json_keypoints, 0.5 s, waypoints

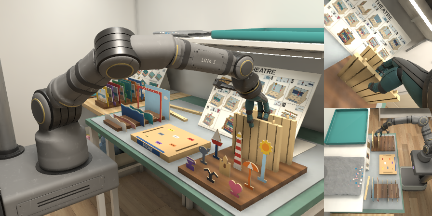R 559 -250 152, 4 0 -100, 100 0 4, 26, tips 13 21 105, 18 59 106, 3 59 106. Base. Camera -119 -738 445, 55 79 -29, 82 -58 -2
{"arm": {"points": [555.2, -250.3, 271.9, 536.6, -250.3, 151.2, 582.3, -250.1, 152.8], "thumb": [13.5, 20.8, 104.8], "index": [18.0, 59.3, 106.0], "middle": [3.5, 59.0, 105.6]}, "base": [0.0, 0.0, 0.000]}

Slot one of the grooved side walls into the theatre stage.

{"arm": {"points": [555.2, -250.3, 272.0, 549.5, -250.2, 151.7, 569.4, -250.1, 152.5], "thumb": [13.5, 31.8, 104.1], "index": [17.5, 47.7, 105.5], "middle": [3.4, 43.9, 104.2]}, "base": [0.2, 0.0, 0.000]}
